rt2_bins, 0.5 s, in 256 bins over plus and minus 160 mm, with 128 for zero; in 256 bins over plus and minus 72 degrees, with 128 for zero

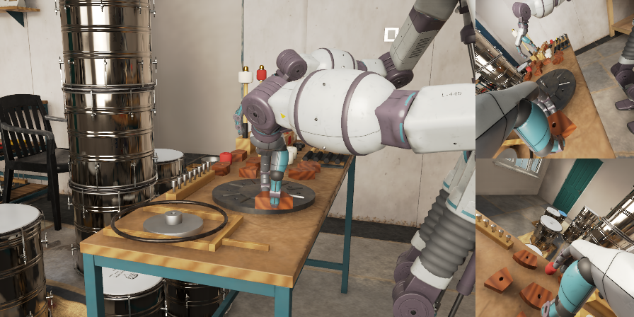R 602 -222 135, 0 0 -100, 100 8 0, 80, tips 21 8 153, 30 108 155, 6 109 154. L 385 297 76, -1 0 -100, -36 93 0, 46, tips 21 -24 153, 30 -90 154, 6 -91 154. Camera 103 1283 390, 34 -91 -22, -94 -35 1

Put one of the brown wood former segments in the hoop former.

0 128 128 128 128 128 128 83 128 128 128 128 128 128 128 128 128 130 71 129 128 128 160 187 128 128 128 128 128 128 128 128 128
